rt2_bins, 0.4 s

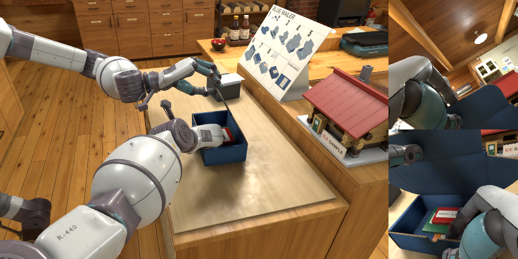R 749 -66 841, 5 68 -73, 100 -7 0, 13, tips 21 36 153, 30 70 155, 6 70 155. L 797 -28 1007, 86 -10 -50, -50 6 -86, 8, tips 21 -44 153, 30 -72 155, 6 -72 155. Base. Camera 538 -760 1388, 21 79 -57, 96 -26 -1

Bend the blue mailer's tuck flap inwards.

0 128 128 128 128 128 128 255 128 135 127 128 124 127 128 125 127 128 128 128 128 128 128 240 128 128 128 128 128 128 128 128 128 128 128 128
